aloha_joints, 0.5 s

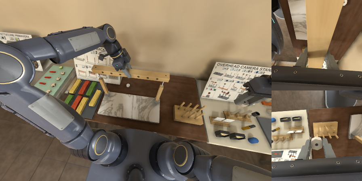R joints 12 -12 -3 96 -20 90 -17, 292 -390 373, 0 0 -100, -1 100 0, 31. L joints -1 15 14 95 1 70 -76, 431 107 318, 0 -42 -91, 100 -1 1, 40. Torso joints 530. Base. Camera 42 11 731, 55 9 -83, 16 -99 0
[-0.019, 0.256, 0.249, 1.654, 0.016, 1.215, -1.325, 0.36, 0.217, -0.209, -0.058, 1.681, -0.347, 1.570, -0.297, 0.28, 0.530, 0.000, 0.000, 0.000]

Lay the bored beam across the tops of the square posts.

[-0.003, 0.271, 0.241, 1.708, 0.015, 1.146, -1.349, 0.26, 0.217, -0.209, -0.058, 1.681, -0.347, 1.570, -0.297, 0.17, 0.530, 0.000, 0.000, 0.000]
